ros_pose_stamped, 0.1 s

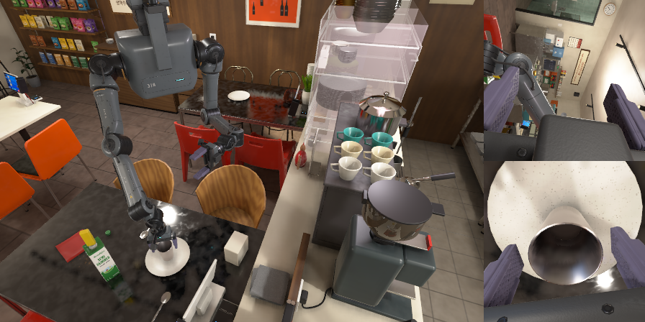R 507 -230 94, 0 0 -100, -25 -97 0, 94. L 478 -14 483, 51 -86 0, 0 0 100, 94. Base. Camera 1342 -184 1212, -71 31 -63, 42 91 -3
right_pose: {position: {x: 0.5070, y: -0.2297, z: 0.0935}, orientation: {x: 0.992, y: -0.124, z: 0.000, w: 0.000}}
right_gripper: {position: 0.0940}
left_pose: {position: {x: 0.4776, y: -0.0136, z: 0.4831}, orientation: {x: 0.683, y: 0.186, z: 0.185, w: 0.682}}
left_gripper: {position: 0.0940}
base: {forward: 0.0000, left: 0.0000, turn_left: 0.000}

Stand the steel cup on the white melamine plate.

right_pose: {position: {x: 0.5060, y: -0.2295, z: 0.1185}, orientation: {x: 0.992, y: -0.124, z: -0.001, w: 0.000}}
left_pose: {position: {x: 0.4776, y: -0.0139, z: 0.4832}, orientation: {x: 0.682, y: 0.186, z: 0.185, w: 0.682}}
base: {forward: -0.0001, left: -0.0002, turn_left: 0.000}
